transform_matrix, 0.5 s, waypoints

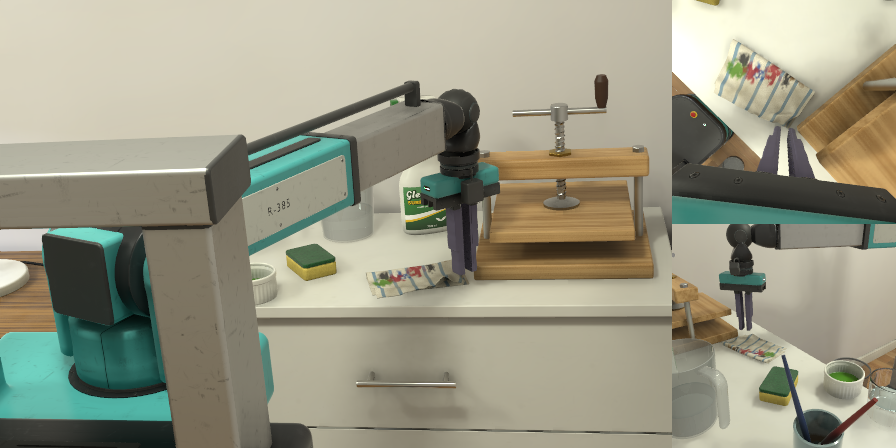R 734 -307 859, 0 0 -100, 64 -77 0, 13. Camera -1041 -493 1565, 92 21 -33, 19 -98 -9
matrix: 0.767 0.642 0.003 0.734 0.642 -0.767 0.004 -0.307 0.005 -0.001 -1.000 0.859; gripper: 0.013

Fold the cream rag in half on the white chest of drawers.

matrix: 0.895 0.447 0.006 0.753 0.447 -0.895 0.001 -0.247 0.006 0.001 -1.000 0.907; gripper: 0.053
